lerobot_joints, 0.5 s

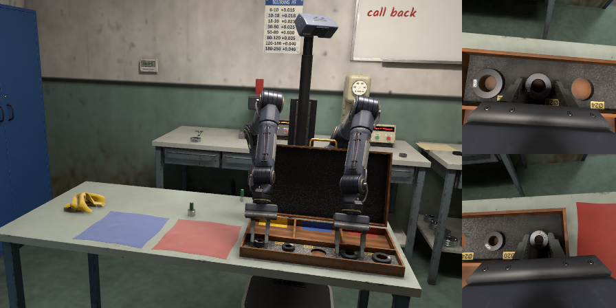R joints -25 66 -29 83 21 7 -10, 655 -109 37, 52 4 -85, 5 -100 -2, 36. L joints -7 60 -13 81 -36 14 30, 656 188 32, 47 0 -88, -1 -100 0, 68. Torso joints 596. Base. Camera 1857 9 636, -95 -18 -24, -19 98 3
{"right_j1.pos": -25.1, "right_j2.pos": 65.9, "right_j3.pos": -29.5, "right_j4.pos": 83.0, "right_j5.pos": 21.5, "right_j6.pos": 7.1, "right_j7.pos": -10.5, "right_grip.pos": 33, "left_j1.pos": -6.6, "left_j2.pos": 59.7, "left_j3.pos": -12.6, "left_j4.pos": 81.4, "left_j5.pos": -35.6, "left_j6.pos": 13.6, "left_j7.pos": 30.3, "left_grip.pos": 62, "t1.pos": 595.9, "forward.pos": 0.0, "left.pos": 0.0, "turn_left.pos": 0.0}

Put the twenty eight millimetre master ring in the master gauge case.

{"right_j1.pos": -26.4, "right_j2.pos": 66.4, "right_j3.pos": -31.2, "right_j4.pos": 82.6, "right_j5.pos": 21.6, "right_j6.pos": 8.7, "right_j7.pos": -9.8, "right_grip.pos": 25, "left_j1.pos": -6.2, "left_j2.pos": 59.8, "left_j3.pos": -12.4, "left_j4.pos": 81.4, "left_j5.pos": -35.5, "left_j6.pos": 13.6, "left_j7.pos": 30.2, "left_grip.pos": 62, "t1.pos": 595.8, "forward.pos": -0.1, "left.pos": 0.0, "turn_left.pos": 0.0}
